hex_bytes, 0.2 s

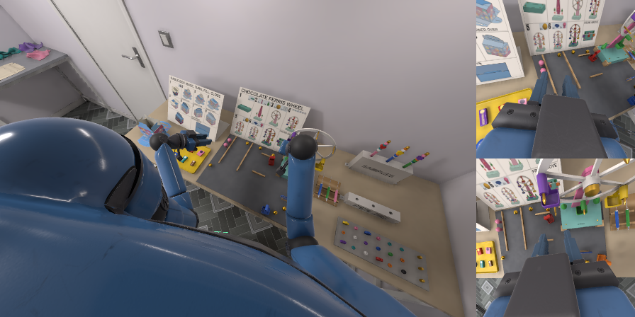R 213 556 388, 13 86 50, 91 10 -41, 34. L -156 606 509, 68 53 51, 61 0 -79, 33. Base. Camera 823, 0 84 55, 100 0 0

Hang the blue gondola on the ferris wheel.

5BA82E8378D16AE812A36800800800800800800A72800800800
